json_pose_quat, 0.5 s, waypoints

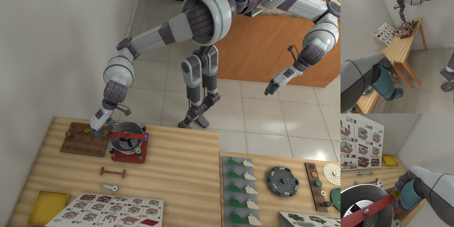R 42 -810 188, 1 0 -100, -9 -100 0, 16, tips 21 39 152, 33 77 154, 9 75 154. L 414 24 226, -2 -2 -100, 2 100 -2, 23, tips 21 -28 153, 22 -88 154, 9 -54 93. Base. Camera 552 -855 1113, -36 34 -87, 64 77 3
{"right": {"position": [0.042, -0.810, 0.188], "rotation": [0.002, -0.999, 0.044, -0.007], "gripper": 0.016, "thumb": [0.021, 0.039, 0.152], "index": [0.033, 0.077, 0.154], "middle": [0.009, 0.075, 0.154]}, "left": {"position": [0.414, 0.024, 0.226], "rotation": [0.012, -0.010, -1.000, 0.009], "gripper": 0.023, "thumb": [0.021, -0.028, 0.153], "index": [0.022, -0.088, 0.154], "middle": [0.009, -0.054, 0.093]}, "base": [0.000, 0.000, 0.000]}

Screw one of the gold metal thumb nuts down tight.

{"right": {"position": [0.043, -0.811, 0.189], "rotation": [-0.003, -0.987, 0.163, -0.002], "gripper": 0.002, "thumb": [0.023, 0.051, 0.150], "index": [0.032, 0.072, 0.152], "middle": [0.009, 0.069, 0.152]}, "left": {"position": [0.414, 0.023, 0.225], "index": [0.022, -0.089, 0.154]}}
